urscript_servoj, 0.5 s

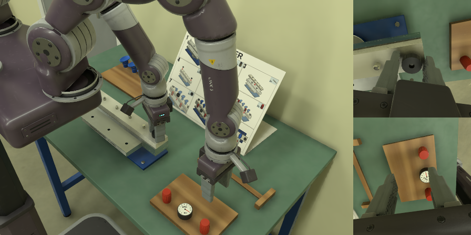R joints 64 36 36 98 0 10 -154, 210 -495 173, 0 0 -100, -100 0 0, 50. L joints -63 55 34 60 0 31 42, 268 -224 136, 0 0 -100, -36 -93 0, 39. Torso joints 939. Base. Camera -219 -786 838, 54 53 -65, 70 -71 0
servoj([1.1142, 0.6251, 0.6290, 1.7036, 0.0058, 0.1820, -2.6945]) # right
rq_move(120) # right
servoj([-1.1040, 0.9520, 0.5953, 1.0459, -0.0052, 0.5473, 0.7348]) # left
rq_move(149) # left
set_torso([0.939])
set_base([0.000, 0.000, 0.0000])

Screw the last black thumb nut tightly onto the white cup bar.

servoj([-1.1036, 0.9595, 0.5884, 1.0439, -0.0004, 0.5536, 1.7994]) # left
set_base([0.000, 0.000, 0.0001])
